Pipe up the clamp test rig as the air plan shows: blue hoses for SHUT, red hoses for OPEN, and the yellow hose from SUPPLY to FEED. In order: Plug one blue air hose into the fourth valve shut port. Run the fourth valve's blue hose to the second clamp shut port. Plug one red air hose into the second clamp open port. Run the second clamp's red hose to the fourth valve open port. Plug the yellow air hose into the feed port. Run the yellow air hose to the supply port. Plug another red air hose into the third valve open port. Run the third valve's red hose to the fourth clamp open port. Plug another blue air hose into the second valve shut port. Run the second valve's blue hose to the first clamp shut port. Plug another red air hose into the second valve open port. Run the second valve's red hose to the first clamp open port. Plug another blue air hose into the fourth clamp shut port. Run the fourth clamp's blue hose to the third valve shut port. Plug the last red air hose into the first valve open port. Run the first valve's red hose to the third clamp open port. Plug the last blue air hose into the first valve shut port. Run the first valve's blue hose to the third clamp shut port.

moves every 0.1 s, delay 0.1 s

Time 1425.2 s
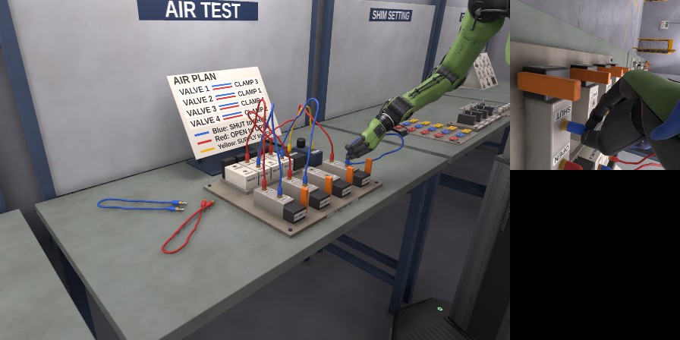C523 R580601524428563531468510406000t519540624i521557625m506532589r490542609e676544573

R501506502t502512495
Rt503517493
Rt504522490
Rt504526487
Rt505527486
Rt506527486
R501506502t507526487
R501508502e501503499
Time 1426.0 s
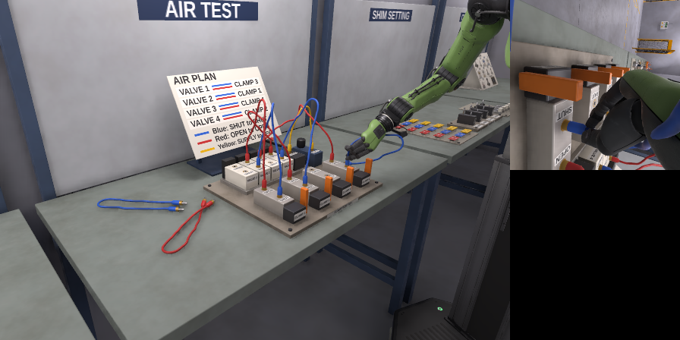C523 R580602524428563530468510406000t520541624i521558625m506532589r490542609e676545573

hold
Rt508526487
hold
Rt509526487
Rt510526487
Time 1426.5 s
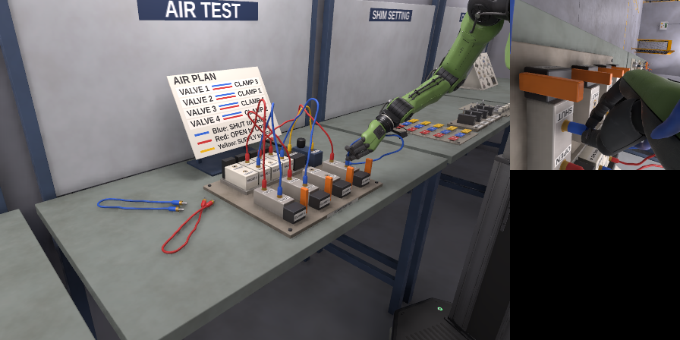C523 R580602523428562530469510406000t520540624i521558625m506532589r490542609e676545573

Rt511526487
R500505503t512526487
R501500503e502494499
R501497503e502490498
R501497502t509526487
Rt508526487
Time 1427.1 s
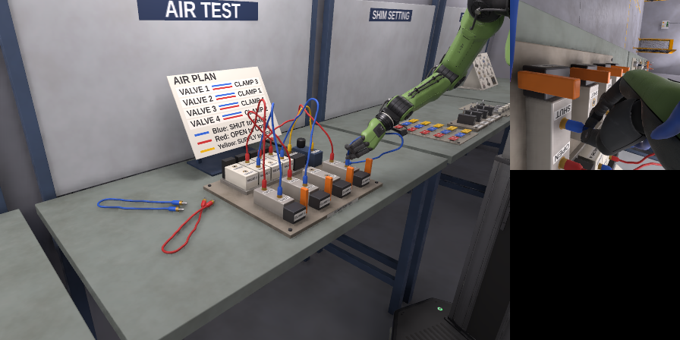C523 R580601524429563531468510406000t520541624i522558625m505532590r490542610e676543573

hold
R500499500
hold
hold
hold
hold
